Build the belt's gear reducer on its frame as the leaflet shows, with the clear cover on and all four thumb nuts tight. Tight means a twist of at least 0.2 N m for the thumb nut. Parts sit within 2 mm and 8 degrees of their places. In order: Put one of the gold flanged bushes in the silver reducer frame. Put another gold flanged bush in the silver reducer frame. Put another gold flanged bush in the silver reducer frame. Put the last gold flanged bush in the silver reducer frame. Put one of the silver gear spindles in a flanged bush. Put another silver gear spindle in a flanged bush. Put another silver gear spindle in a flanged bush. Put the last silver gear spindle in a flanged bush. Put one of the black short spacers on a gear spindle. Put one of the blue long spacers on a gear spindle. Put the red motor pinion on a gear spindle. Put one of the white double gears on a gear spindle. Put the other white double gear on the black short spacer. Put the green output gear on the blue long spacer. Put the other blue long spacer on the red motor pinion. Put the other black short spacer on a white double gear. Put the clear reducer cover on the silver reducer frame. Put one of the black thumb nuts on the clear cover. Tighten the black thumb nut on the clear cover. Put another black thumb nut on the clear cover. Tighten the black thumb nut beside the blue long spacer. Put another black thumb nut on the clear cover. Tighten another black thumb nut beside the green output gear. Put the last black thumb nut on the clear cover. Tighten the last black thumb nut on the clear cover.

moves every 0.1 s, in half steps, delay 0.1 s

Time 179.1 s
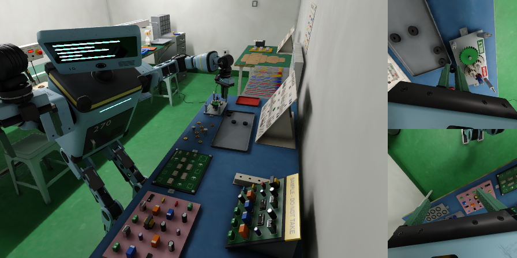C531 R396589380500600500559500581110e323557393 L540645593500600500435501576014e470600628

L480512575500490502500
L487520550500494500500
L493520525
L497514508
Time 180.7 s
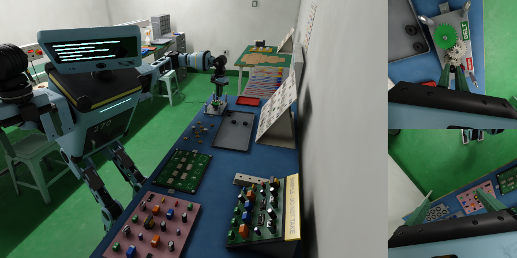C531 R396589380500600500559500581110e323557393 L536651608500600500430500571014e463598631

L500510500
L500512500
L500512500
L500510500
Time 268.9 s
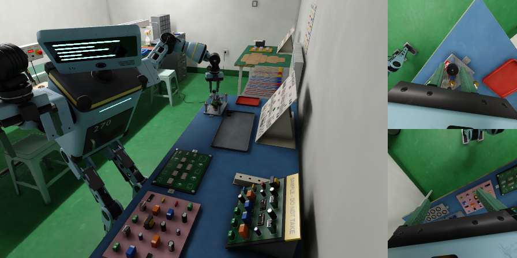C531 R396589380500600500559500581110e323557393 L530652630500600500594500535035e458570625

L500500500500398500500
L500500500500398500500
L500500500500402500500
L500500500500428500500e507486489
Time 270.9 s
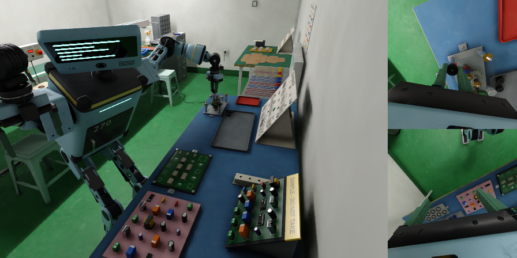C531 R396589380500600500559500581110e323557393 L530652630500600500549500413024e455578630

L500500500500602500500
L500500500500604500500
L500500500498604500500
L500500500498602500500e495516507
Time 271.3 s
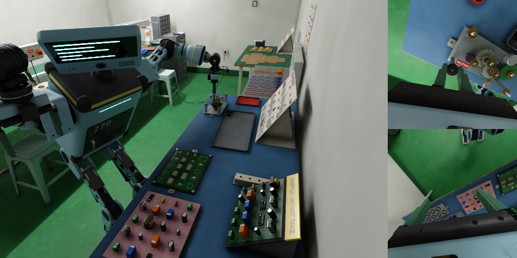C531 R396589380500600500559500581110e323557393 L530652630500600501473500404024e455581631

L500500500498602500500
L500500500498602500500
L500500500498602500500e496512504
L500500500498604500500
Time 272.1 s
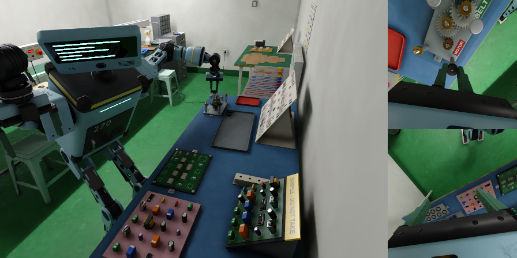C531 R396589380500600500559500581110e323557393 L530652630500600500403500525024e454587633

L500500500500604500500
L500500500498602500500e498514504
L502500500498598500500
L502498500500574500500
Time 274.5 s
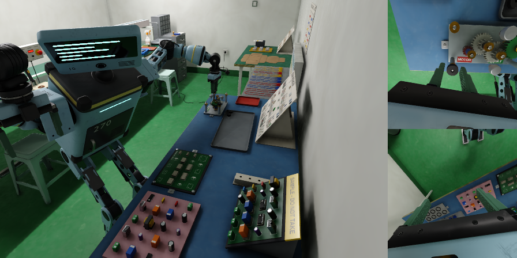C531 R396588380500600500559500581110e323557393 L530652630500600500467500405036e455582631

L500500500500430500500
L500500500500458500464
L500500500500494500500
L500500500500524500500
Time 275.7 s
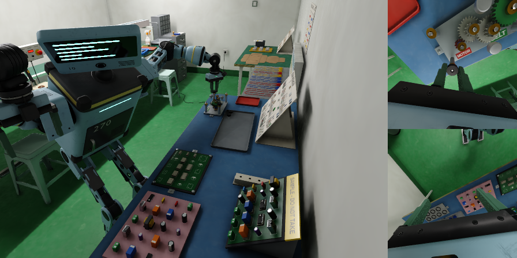C531 R396589380500600500559500581110e323557393 L530652630500600500406500465026e454585632

L500500500498572500500
L500500500498566500500
L500500500500558500500
L500500500500550500500e498510502
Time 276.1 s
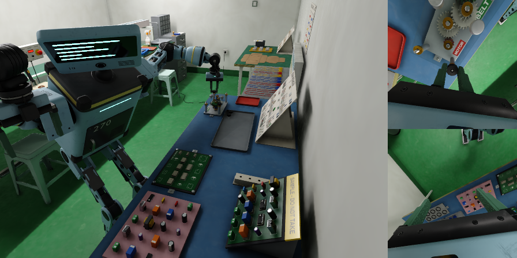C531 R396589380500600500559500581110e323557393 L530652630500600500401500514026e454586633

L500500500500538500500
R500500500 L500500500500500500500
hold
hold
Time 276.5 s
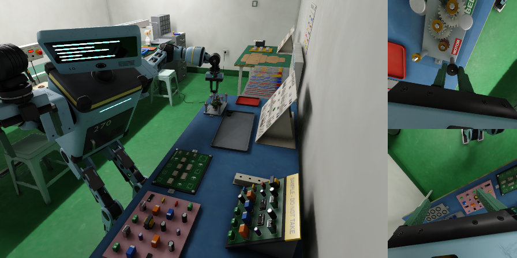C531 R396589380500600500559500581110e323557393 L530652630500600500403500524026e454586633

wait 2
L500500500500500500500
L500500500500510500500
L500500500500522500500
L500500500500528500500
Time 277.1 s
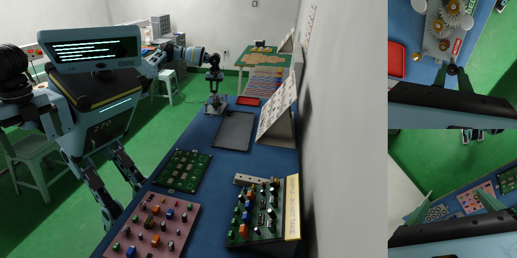C531 R396589380500600500559500581110e323557393 L530652630500600500404500528026e454587633

L500500500500528500500
L500500500500520500500
hold
hold
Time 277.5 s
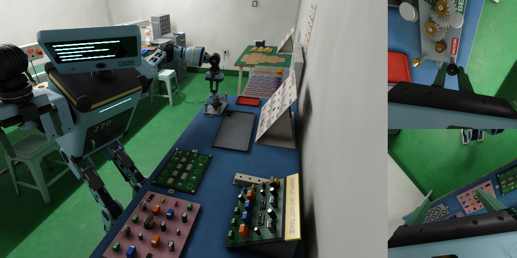C531 R396589380500600500559500581110e323557393 L530652630500600500409500542026e454587633

L500500500500502500515
L500500500500502500508
hold
hold
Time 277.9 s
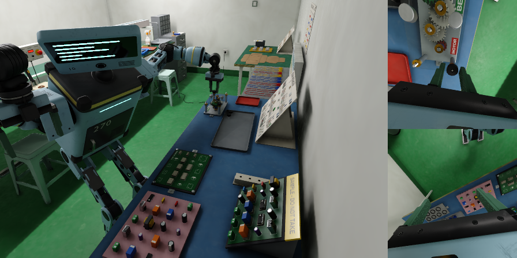C531 R396589380500600500559500581110e323557393 L530652630500600500409500542034e454587633

L500498500
L500490500
L500478498
L503462492
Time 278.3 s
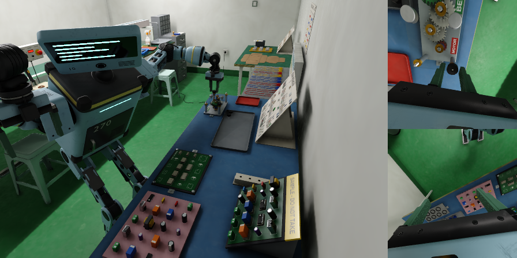C531 R396589380500600500559500581110e323557393 L530650629500600500410500543034e453586633

L506450481500504500500
L512460463500518500500
L520480446500530500500
L525494433500534500500e535520492
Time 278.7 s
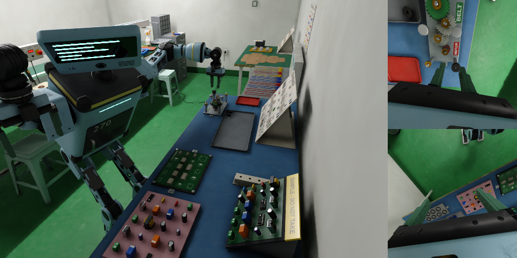C531 R396589380500600500559500581110e323557393 L532642622500600500415500553034e456586632

L526500425500536500500e539524490
L526500427500536500500e541526488
L525500431500534500500
L525500431498534500500
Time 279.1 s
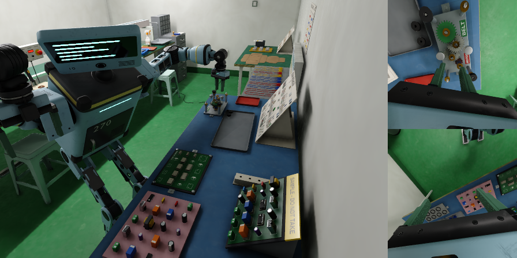C531 R396589380500600500559500581110e323557393 L538642606500600500433500574034e465591629

L523502429500536500500
L525500429500536500500
L527500429500534500500
L527502429500534500500
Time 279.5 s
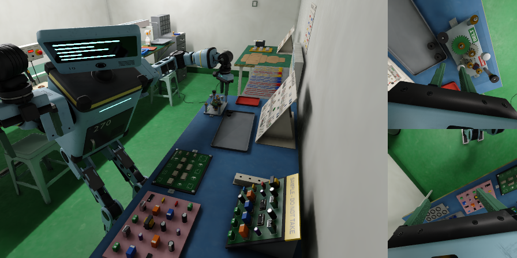C531 R396589380500600500559500581110e323557393 L544642591500600500455500589034e476599624

L525504429500534500500
L521518437500532500500
L517536450500526500500
L511558469500516500500
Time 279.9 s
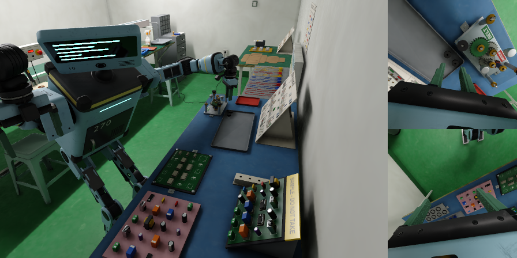C531 R396589380500600500559500581110e323557393 L549646577500600500477499597034e485607617

L506570483
L503564494
L500550498
L500530500
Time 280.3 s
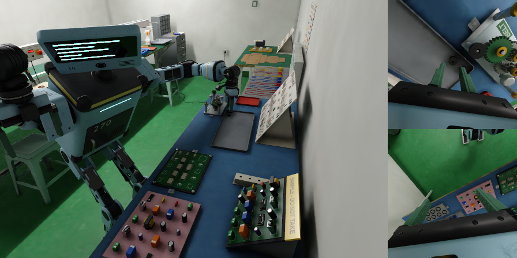C531 R396589380500600500559500581110e323557393 L550659575499600501480499598034e486609616

L500516500
hold
hold
hold
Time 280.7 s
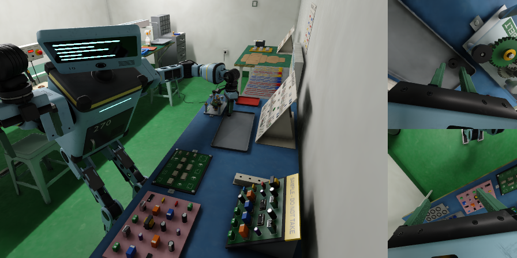C531 R396589380500600500559500581110e323557393 L550661575500600500479500598034e485609616

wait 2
L498506502
L498514502500502500500
L498526502500506500500
L498530502
L498526502
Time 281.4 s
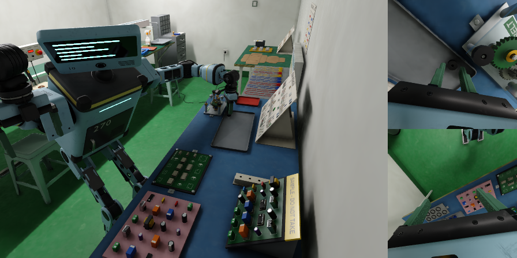C531 R396589380500600500559500581110e323557393 L549666575500600500482500598034e485609617

L498518500
L500510500
hold
hold
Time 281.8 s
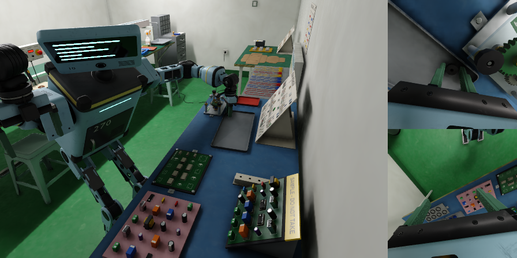C531 R396589380500600500559500581110e323557393 L549669575500600500482500598034e485610617

L500500500500502500466
hold
hold
hold
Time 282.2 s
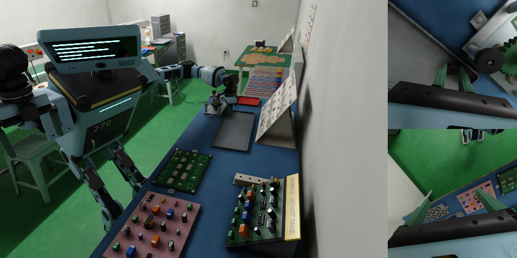C531 R396589380500600500559500581110e323557393 L549669575500600500483500599025e485610617

hold
hold
L500488500
L500474500
L500452500
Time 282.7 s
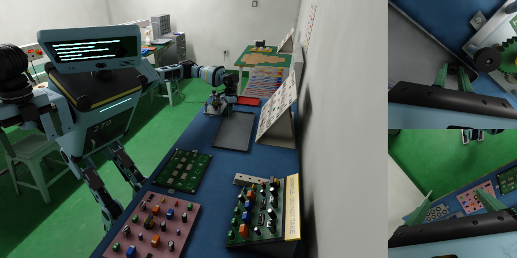C531 R396589380500600500559500581110e323557393 L549666575500600500483500599025e485609617

L500430500
L496410500
L488402503
L461422514
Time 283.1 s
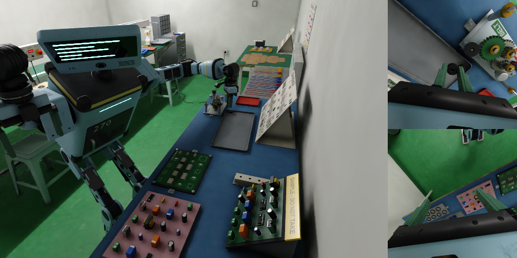C531 R396589380500600500559500581110e323557393 L548648576500600500483500598025e485607617

L432448523
L409474530e421430555
L399492533e405430554
L401502533e404438544
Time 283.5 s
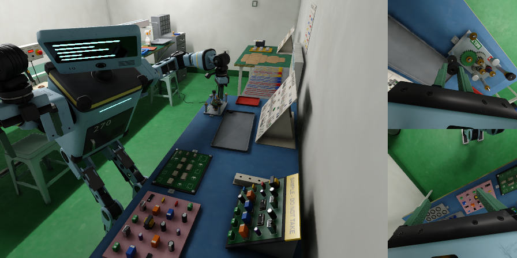C531 R396589380500600500559500581110e323557393 L530641581501600501483499599025e469593627

L409508530e409448534
L434520521
L461530512
L482528504
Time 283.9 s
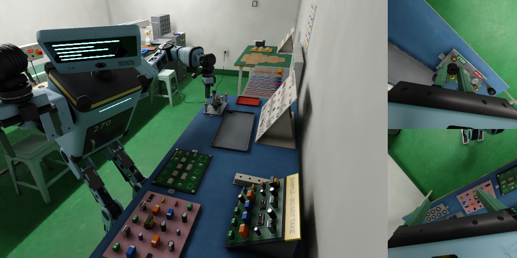C531 R395589380500600500559500581110e323557393 L515644586500600500483500598025e454585632

L494516501
L500506500
hold
hold
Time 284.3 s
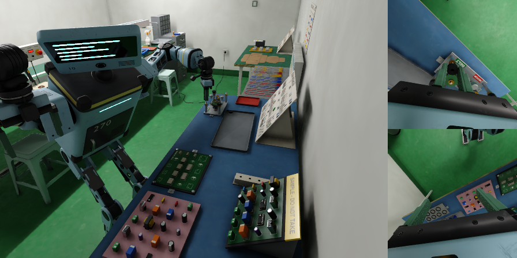C531 R396589380500600500559500581110e323557393 L515647586500600500483500599025e454585632

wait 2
L500502502
L500506502
L502508500
L502508500
L502510500
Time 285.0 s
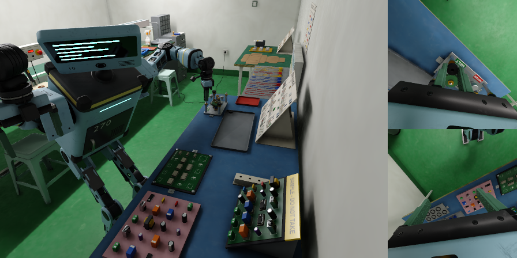C531 R396589380500600500559500581110e323557393 L515648586500600500483500599025e454585632

L502510500
L500510500
L500510500
L500510500
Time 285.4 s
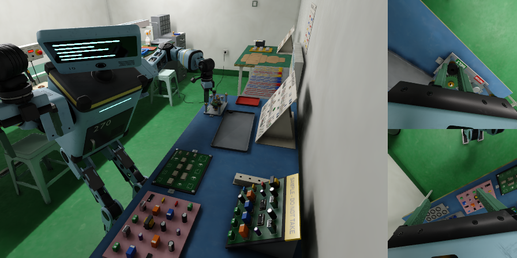C531 R396589380500600500559500581110e323557393 L515650586500600500483500599025e455585632

L500508500498500500500
L500506500
hold
hold
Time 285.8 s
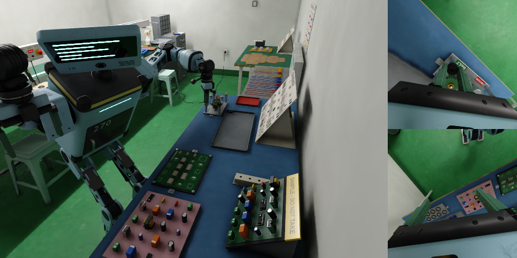C531 R396589380500600500559500581110e323557393 L515651586500600500483500599024e455585632

L500502500500486500514
L500500500500468500512
L500498500500438500500e498498500
L500498500500412500500
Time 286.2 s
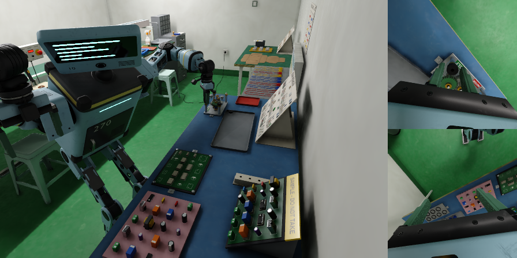C531 R396589380500600500559500581110e323557393 L515651586500600500458500591036e455585632

L500500500500402500500
L500500500500398500500e502492496
L500500500500398500500
L500500500500398500500
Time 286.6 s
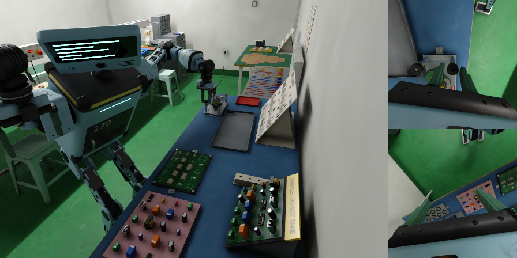C531 R396589380500600500559500581110e323557393 L515651586500600500411500546036e454583632

L500500500500398500500e500492498
L500500500502400500500
L500500500502400500500
L500500500500398500500
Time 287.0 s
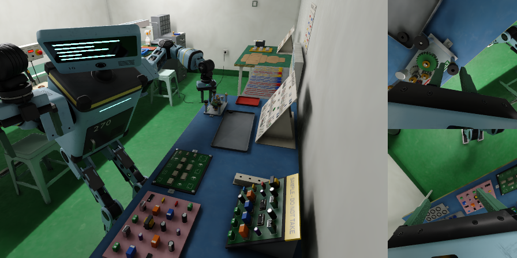C531 R396589380500600500559500581110e323557393 L515651586500600500407500462036e455580631

L500500500500398500500e500490496
L500500500500398500500
L500500500500398500500
L500500500500398500500e500490496
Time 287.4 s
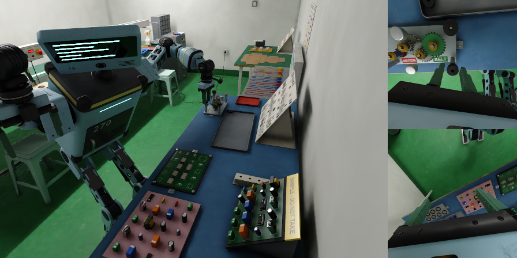C531 R396589380500600500559500581110e323557393 L515651586500600500460500408036e454577630

L500500500500398500500
L500500500500398502500
L500500500500398502500e501486494
L500500500500398500500
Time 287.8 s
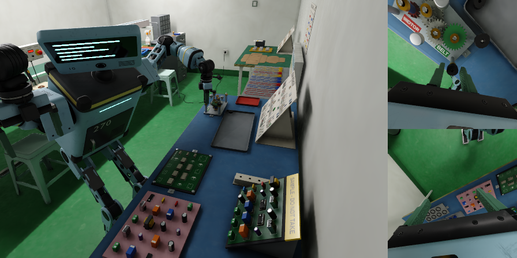C531 R396589380500600500559500581110e323557393 L515651586500600500536500407036e455575629

L500500500502400500500
L500500500502400500500e501484492
L500500500500398500500
L500500500500398500500
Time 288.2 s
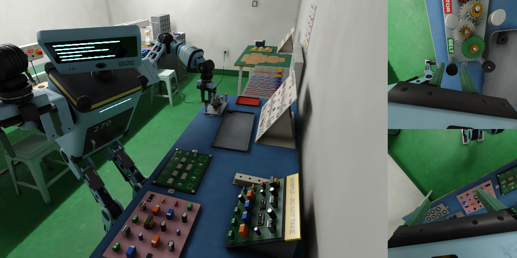C531 R396589380500600500559500581110e323557393 L515651586500600500591500458036e455571627

L500500500500398500500e503480490
L500500500500398500500
L500500500500398502500
L500500500500404502500e502480486
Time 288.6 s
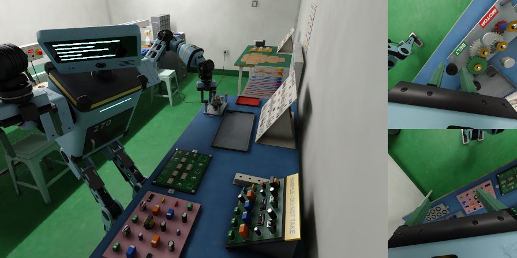C531 R396589380500600500559500581110e323557393 L515651586500600500594500533036e455566624

L500500500500428500500
L500500500500458500483
L500500500500494500500
L500500500500524500500
